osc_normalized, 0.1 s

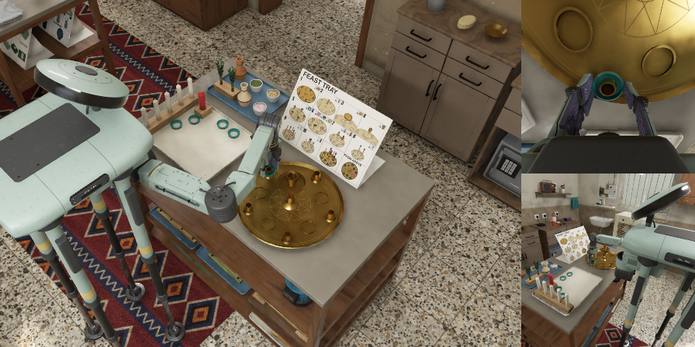R 635 -242 844, -1 0 -100, -100 -3 1, 50. Base. Camera -315 -1086 2377, 46 43 -78, 69 -73 1

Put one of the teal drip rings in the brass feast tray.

[0.000, 0.000, -0.016, 0.000, 0.000, 0.000, 0.32, 0.000, 0.000, 0.000]
